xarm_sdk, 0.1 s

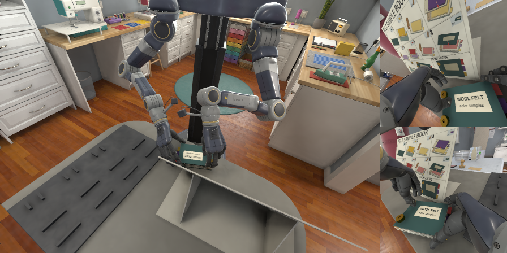R 440 -61 31, 10 69 -72, 99 -5 9, 96, tips 15 -13 122, 21 107 124, 4 108 125, -13 108 121, -27 102 103. L 477 46 58, 0 0 -100, -92 -38 0, 36, tips 15 -22 124, 24 -73 125, 6 -73 125, -10 -40 66, -21 -39 60. Base. Camera 883 -4 597, -73 -5 -69, -14 99 7
right.set_servo_cartesian([440.2, -61.3, 31.1, 172.8, -43.7, 92.2])
right.set_gripper_position(850)
right.move_thumb(14.8, -12.8, 122.2)
right.move_index(21.1, 106.9, 123.8)
right.move_middle(3.7, 107.9, 125.0)
right.move_ring(-12.8, 108.0, 120.9)
right.move_little(-27.3, 101.9, 103.5)
left.set_servo_cartesian([476.9, 45.6, 57.7, -179.9, 0.1, -67.6])
left.set_gripper_position(319)
left.move_thumb(15.2, -21.6, 124.1)
left.move_index(23.6, -72.6, 125.2)
left.move_middle(5.8, -72.6, 125.3)
left.move_ring(-9.9, -40.2, 66.0)
left.move_little(-20.9, -38.7, 60.1)
base.move(0.0, 0.0, 0.0)

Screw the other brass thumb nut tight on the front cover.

right.set_servo_cartesian([439.8, -57.0, 34.6, 168.5, -43.5, 96.6])
right.move_thumb(14.8, -13.1, 123.5)
right.move_index(21.1, 106.3, 123.4)
right.move_middle(3.7, 107.8, 125.1)
right.move_ring(-12.7, 107.4, 120.6)
right.move_little(-28.0, 104.7, 101.6)
left.set_servo_cartesian([474.8, 53.6, 60.1, -179.9, 0.1, -67.6])
left.set_gripper_position(317)
left.move_thumb(15.4, -21.4, 124.1)
left.move_index(23.7, -72.0, 125.1)
left.move_middle(5.6, -72.3, 125.3)
left.move_ring(-10.2, -39.8, 65.7)
left.move_little(-20.8, -38.6, 60.0)
base.move(0.0, -0.2, 0.0)
